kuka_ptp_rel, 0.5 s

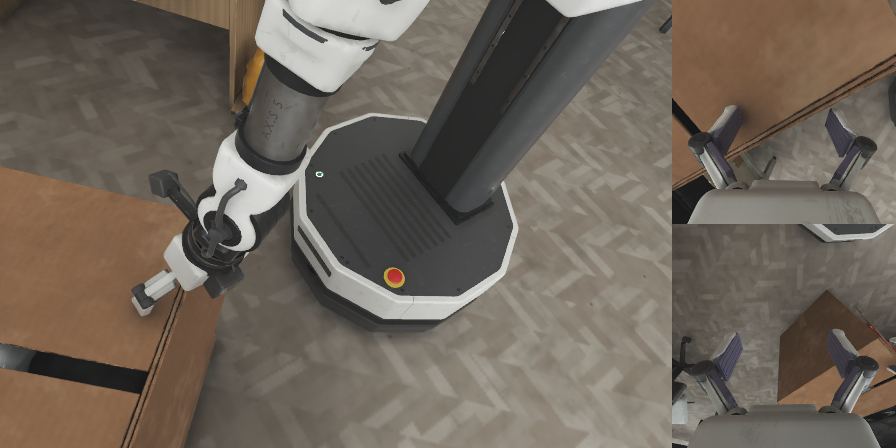R joints 133 7 136 51 6 -56, 381 -270 735, 0 0 -100, 0 100 0, 96. L joints 96 -16 82 -46 10 160, 601 85 540, 30 -18 -94, -95 -15 -27, 96. Torso joints 525. Camera 659 332 1111, -43 -34 -83, -82 54 20

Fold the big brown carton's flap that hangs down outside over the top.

R: PTP_REL {A1 0.07, A2 0.06, A3 0.10, A4 -0.24, A5 0.07, A6 0.20}
L: PTP_REL {A1 5.37, A2 -1.02, A3 6.17, A4 0.09, A5 1.73, A6 1.08}
